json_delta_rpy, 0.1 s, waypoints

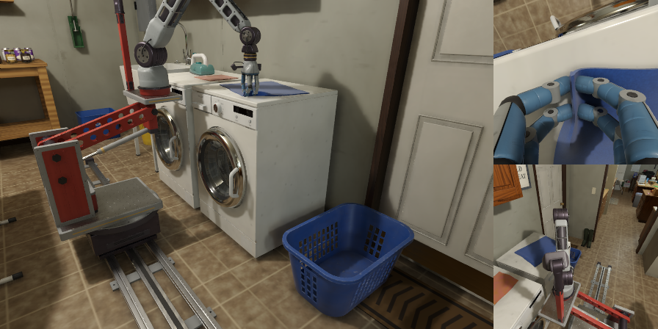R 572 -488 863, 0 1 -100, 27 96 1, 0, tips 18 -10 142, 18 6 141, -18 8 141, -18 -9 141. Base. Camera -329 -1639 1122, 56 73 -39, 79 -61 0

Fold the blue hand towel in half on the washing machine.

{"arm": {"position": {"x": 1.0, "y": 2.9, "z": -3.4}, "rotation": {"roll": 0.1, "pitch": 0.2, "yaw": 0.0}, "thumb": {"thumb_x": 0.2, "thumb_y": 24.8, "thumb_z": -15.3}, "index": {"index_x": 0.0, "index_y": -33.2, "index_z": -24.1}, "middle": {"middle_x": 0.0, "middle_y": -36.0, "middle_z": -24.5}, "ring": {"ring_x": 0.0, "ring_y": 35.4, "ring_z": -24.5}}}
